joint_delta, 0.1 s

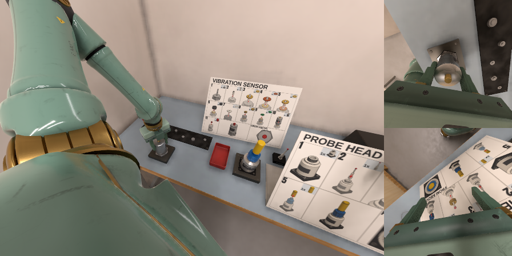R joints 123 32 -122 80 -92 95 -172, 547 -226 250, 0 0 -100, -5 100 0, 110. L joints -11 124 -34 134 87 -36 -40, 246 434 73, 0 1 -100, 100 -8 0, 52. Torso joints 367. Base. Head 48 45. Camera 111 60 546, 47 53 -71, 74 -67 0

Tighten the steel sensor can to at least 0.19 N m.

L499498502499500498523494 B500500500
